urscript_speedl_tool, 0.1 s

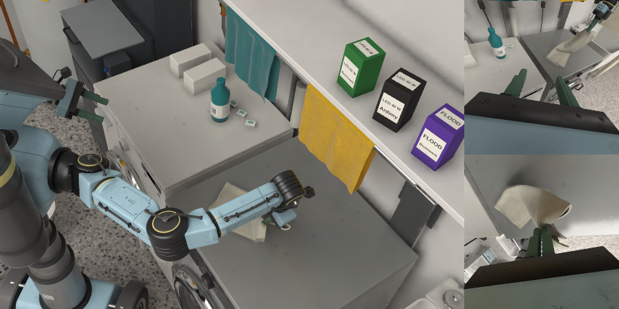R 139 1212 784, -14 97 22, 53 26 -81, 4. L -352 1125 1096, 89 45 -2, -6 7 -100, 58. Camera 1422, 3 77 64, 100 -3 0

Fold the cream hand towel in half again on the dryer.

speedl(in_tool([0.004, 0.188, 0.111, -0.45, 0.00, 0.00]), a=5) # right
rq_move(255) # right
speedl(in_tool([0.000, 0.000, 0.000, 0.00, 0.00, 0.00]), a=5) # left
rq_move(120) # left
